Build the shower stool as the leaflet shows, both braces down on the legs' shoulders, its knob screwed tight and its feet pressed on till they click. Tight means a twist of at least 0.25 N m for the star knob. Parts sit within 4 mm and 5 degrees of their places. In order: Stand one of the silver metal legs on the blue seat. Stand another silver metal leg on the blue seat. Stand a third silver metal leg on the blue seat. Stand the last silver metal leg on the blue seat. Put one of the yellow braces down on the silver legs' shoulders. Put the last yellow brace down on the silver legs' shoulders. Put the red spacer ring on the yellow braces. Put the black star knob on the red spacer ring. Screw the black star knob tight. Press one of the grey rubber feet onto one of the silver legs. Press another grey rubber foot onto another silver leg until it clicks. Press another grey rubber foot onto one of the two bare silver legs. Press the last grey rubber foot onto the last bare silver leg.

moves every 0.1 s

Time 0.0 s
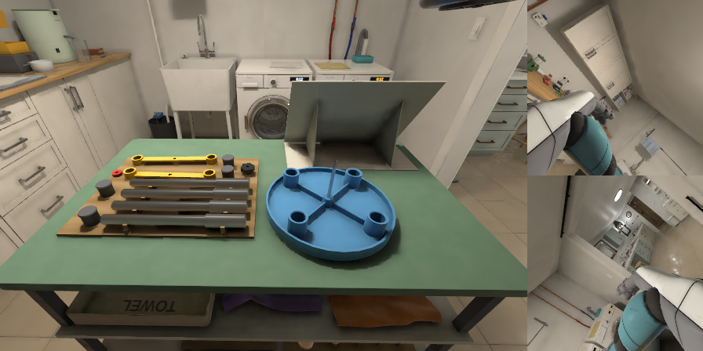C535 R557485363485504599599501515119t521487652i530630654m506630655e643480272 L397487337529496596593524473119t521513652i530370654m506370654e376606257 E482535

hold
R500498500e499496498 L500498500e505500503
R500494499e498486493 L500493499e515499510
R500487499e496475490 L501487499e522496514
R500481498e495468488 L501482499e524490514
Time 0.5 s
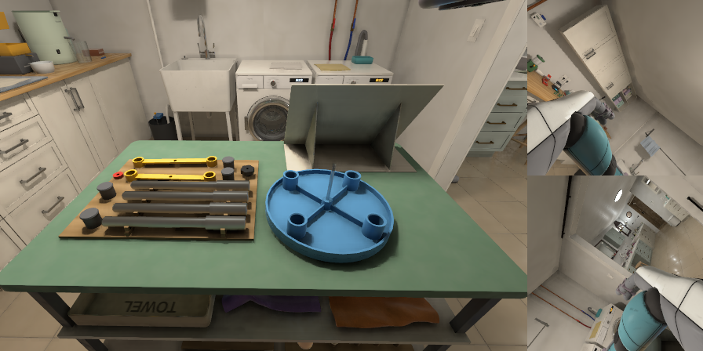C535 R557484364485504599599501515119t521487652i530630654m506630655e641478270 L397486337529496596593524473119t521513652i530370654m506370654e381608261 E482535

R500477498e495465487 L500477499e524484514
R500473499500500500500e495464487 L500472499e523479516
R501471500e495465488 L500471499e520477514
R500474500e496467490 L501475500e517479509
R500477500e496469491 L500476501e515480507
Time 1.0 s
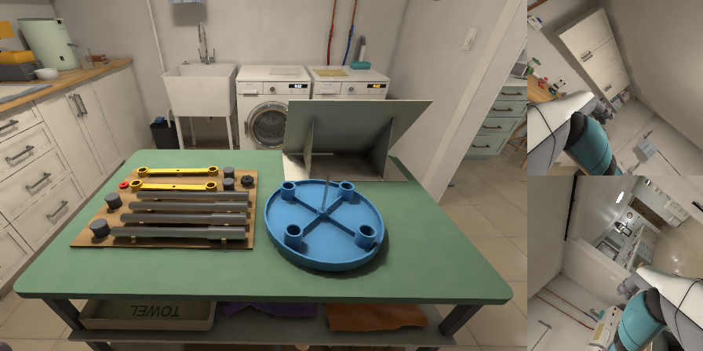C535 R556483366485503599599501515119t521487652i530630654m506630655e638472267 L396484340529496596593525473119t521514652i530370654m506370654e391610271 E482535

R500477500e496470492 L500476500501500500500e514480506
R500478500e496471493 L500478500e512481504
R500479499500500500500e496472493 L500479500e512481504
R500479499e497473494 L500479500e512480504
R500477500e497472494 L500478500e512479504
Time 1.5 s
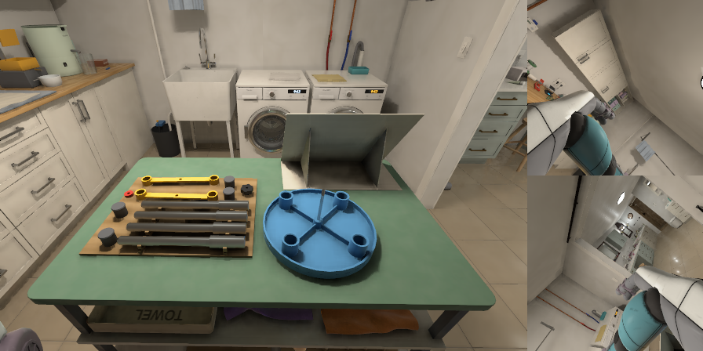C535 R556482369485503599599501515119t521487652i530630654m506630655e635468266 L395484342529495595593525473119t521514652i530370654m506370654e396611276 E482535

R500478500e496472494 L500478500e512479504
R500478500e496472493 L500477500e512478504
R500479500e496472494 L500478499e512479503
R500478499e496471494 L500478500e513478503
R500478499e496470494 L500479500e514479502
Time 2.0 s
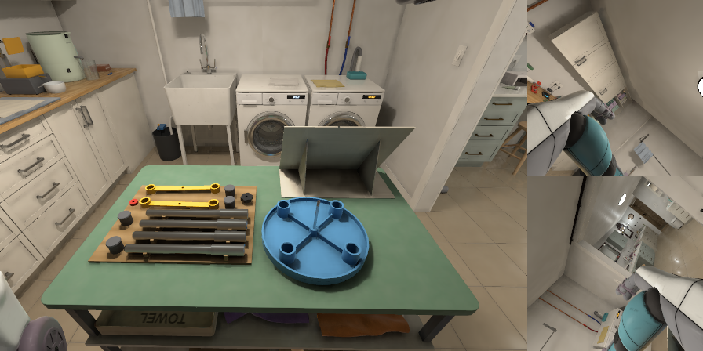C535 R555483372485503599599501515119t521487652i530630654m506630655e632466266 L394484345529495595593525473119t521514652i530370654m506370654e402611280 E482535

R500478500e495469493 L500478500e516478502
R500479501e494468494 L500479500e518479502
R499482501e493468495 L500483501e520481500
R499488501e493470498 L500489502e521486496
R499496502499500500500e494480499 L499497503499500500500e519493497
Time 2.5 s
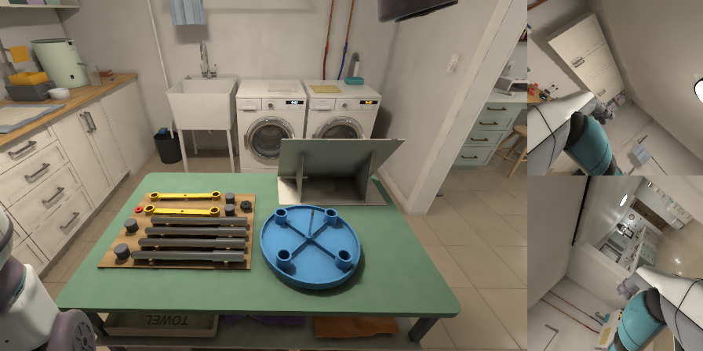C535 R553487377485503599599501515119t521487652i530630654m506630655e628463268 L393489350529495595593525473119t521514652i530370654m506370654e409615285 E482535

R499501503e496491500 L499502503e514498501
R500503502 Le506501503
hold
hold
hold
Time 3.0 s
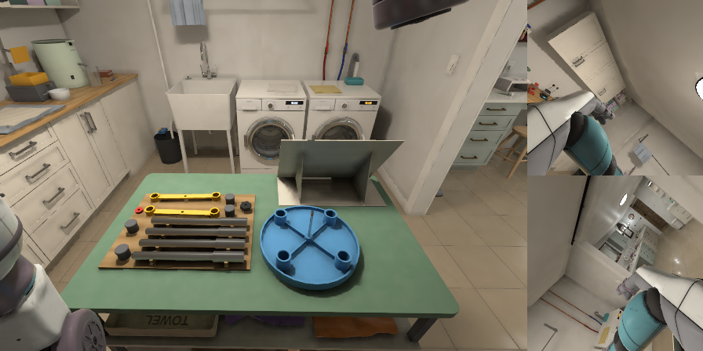C535 R553488377485504599599501515119t521487652i530630654m506630655e627461268 L393490351529496595593525472119t521514652i530370654m506370654e413615285 E482535

hold
R501500501499500501500
R503502502498500502500
R506504503498500504500e506502496
R508506504497499507500e508504495
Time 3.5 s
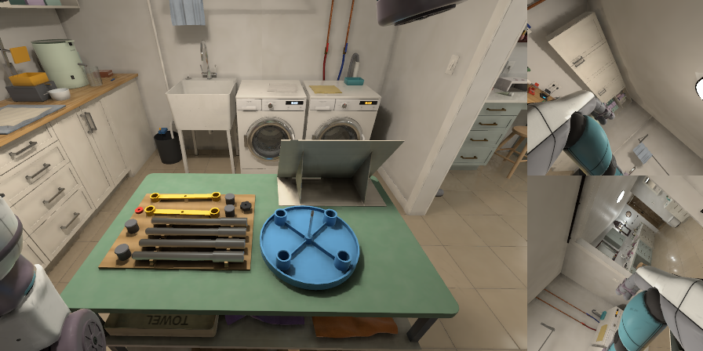C535 R555489378485506599599505515119t521487652i530630654m506630655e628462268 L393490351529496595593525472119t521514652i530370654m506370654e413615285 E482535

R510508505496499509500e511506494
R512510505494499511500e513509493
R513513506493499514500e515512492
R514515507493498516500e517514491
R514516507492498519500e519516491
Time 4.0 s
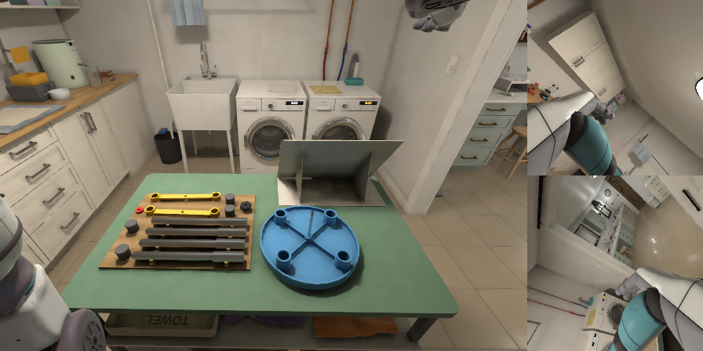C535 R561496382480511597594530516119t521487652i530630654m506630655e635467265 L393490351529496595593525472119t521514652i530370654m506370654e413615285 E482535

R513517506492498521500e520518491
R511519506491497524500e521522491
R508519506491497527500e522525491
R506517506491497530500e523527491
R502516505491496533500e523529491
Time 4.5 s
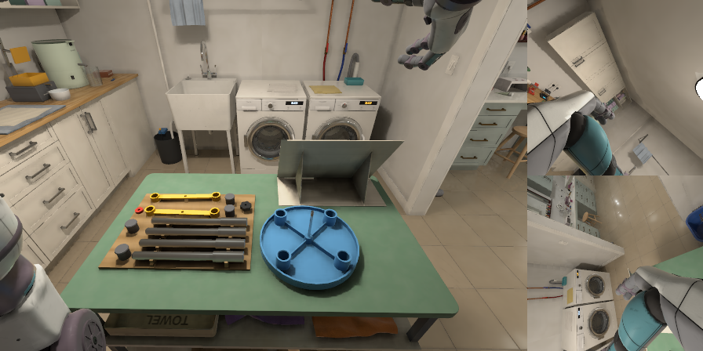C535 R565505384471513595572568513119t521487652i530630654m506630655e645478260 L393490351529496595593525472119t521514652i530370654m506370654e413615285 E482535

R499513505492496535500e523532492
R496509504492496538500e523535493
R493504504492495541500e522539495
R490496505492495544500e521542497
R489490506493495546500e518544501
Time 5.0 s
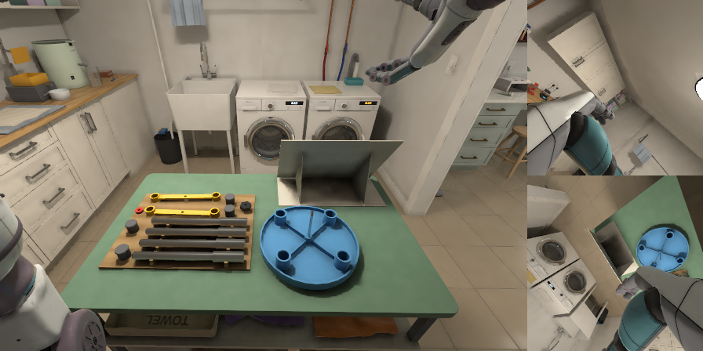C535 R561508387460496591501600505119t521486652i530630654m506630654e656496257 L393490351529496595593525472119t521514652i530370654m506370654e413615285 E482535

R490482508493496548500e517547503
R493474509494496550500e515550506
R498468511494496552500e512552509
R504462514494496554500e509552512
R511459518493497555500e505553517
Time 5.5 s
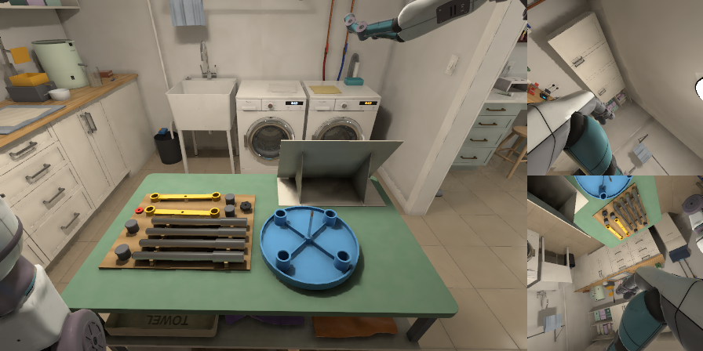C535 R561492393471471591421561494119t521486652i530630654m506630654e663519260 L393490351529496595593525472119t521514652i530370654m506370654e413615285 E482535

R519457522493498556500e501554521
R527460526492498557500e497554525
R534465530492499557500e493553527
R538471535491499556500e489550531
R540482539489499556500e484547535
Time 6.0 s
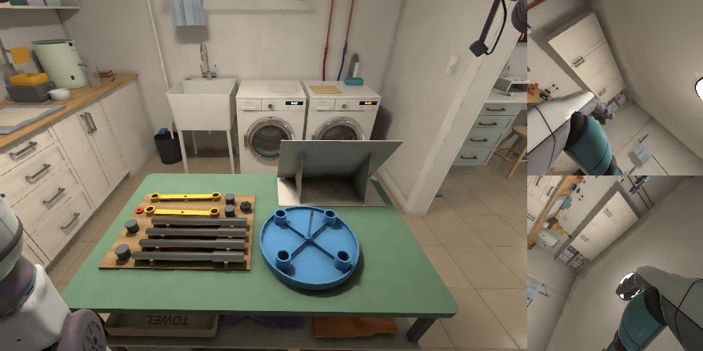C535 R579474408502471596407465491119t521486652i530630654m506630654e661543271 L393490351529496595593525473119t521514652i530370654m506370654e413615285 E482535

R539491543487500555500e481543536
R536506548484501553500e477539538
R530516550483501551500e474535539
R521529550481500550500e471531539
R512538550479501547500e469527539
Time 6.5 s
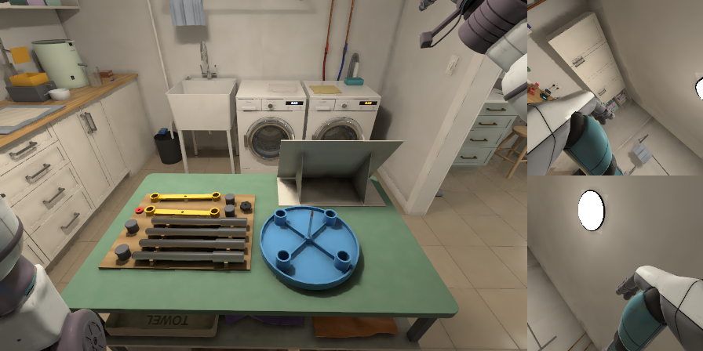C535 R596483431512509599474404512119t521486652i530630654m506630654e651561289 L393490351529496596593525473119t521514652i530370654m506370654e413615285 E482535

R505544550477502543500e467520539
R504551549475505538500e468515536
R510554546473508531500e470506533
R518559540471510524500e475499528
R524559532469511519500e478493524
